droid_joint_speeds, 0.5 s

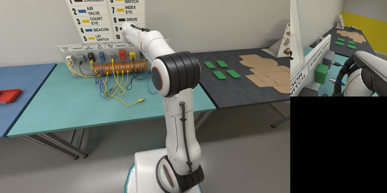R joints -14 23 76 -74 95 96, 734 -14 989, 37 -8 -92, -9 -99 5, 1, tips 25 50 155, 26 80 157, 10 64 89, -14 61 79, -31 59 72. Torso joints 343. Base. Head -8 49. Camera 19 146 1407, 65 -9 -75, -14 -99 0

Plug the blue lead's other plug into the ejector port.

[0.01, -0.01, 0.00, 0.03, -0.05, -0.05, 1.00, 0.000, 0.000, 0.000, 0.000, 0.000, 0.000, 0.000, 0.000, 0.000, 0.000, 0.000, 0.000, 0.000, 0.000, 0.000, 0.000, 0.000, 0.000, 0.000, 0.00, 0.00]
